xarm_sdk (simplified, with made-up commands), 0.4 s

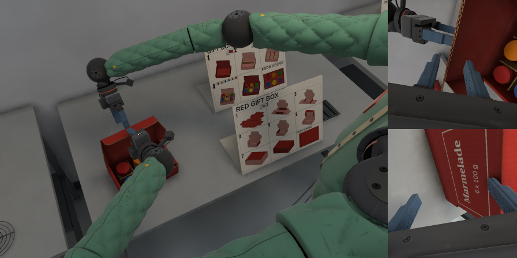R 842 140 178, -54 19 -82, -77 26 58, 110. L 726 193 245, 85 -29 -44, -42 15 -90, 39. Base. Camera 227 562 1076, 34 -50 -80, -80 -60 4
right.set_servo_cartesian([841.8, 140.1, 177.9, 144.9, 0.1, -108.8])
right.set_gripper_position(849)
left.set_servo_cartesian([725.8, 193.4, 244.8, -116.1, 0.2, -108.8])
left.set_gripper_position(304)
base.move(0.0, 0.0, 0.0)

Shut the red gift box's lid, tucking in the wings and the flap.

right.set_servo_cartesian([841.8, 140.3, 177.9, 144.9, 0.1, -108.9])
right.set_gripper_position(850)
left.set_servo_cartesian([675.7, 210.4, 261.9, -120.2, -4.9, -104.4])
left.set_gripper_position(358)
